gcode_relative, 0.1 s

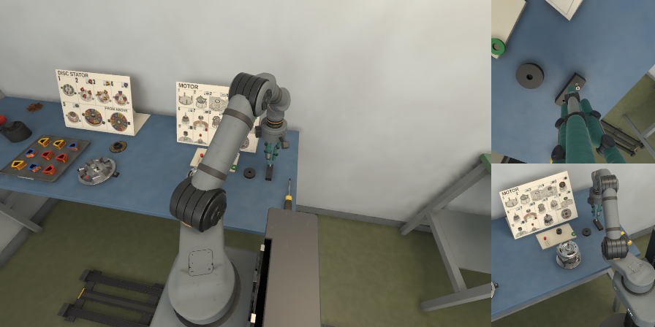R -34 -569 88, 0 1 -100, -20 -98 -1, 22. Base. Camera -48 92 815, 12 -64 -76, -98 -18 0

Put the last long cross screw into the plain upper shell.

G91 G1 X-1.1 Y-0.1 Z-0.8 A0.0 B0.1 C0.3 S22.4
